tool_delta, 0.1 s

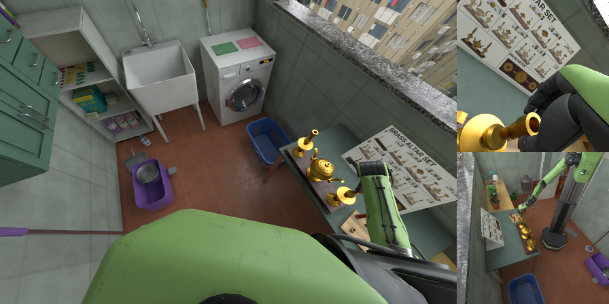R 604 678 178, 7 97 -25, 98 -2 21, 27, tips 15 25 124, 24 68 126, 6 68 126, -10 40 66. Base. Camera 978, 0 88 48, 100 0 0

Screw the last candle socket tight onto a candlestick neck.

R502499501498499495490t500511497i499493498m500493497r500500499 B500500500
